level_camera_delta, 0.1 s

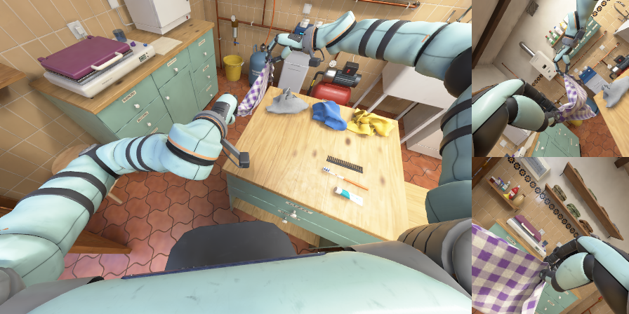R 120 283 569, -43 87 25, -75 -50 43, 0, tips 15 39 102, 20 47 105, 4 43 103. L -6 285 303, 15 82 55, -21 57 -79, 0, tips 14 -41 102, 16 -48 106, 4 -37 101. Base. Head -6 54. Camera 1425, 0 85 53, 100 -1 0

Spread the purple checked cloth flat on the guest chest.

R513509495499502499500t501515492i496485493m500497498 L512509494499502500500t502484492i500520491m500501499 B500500500
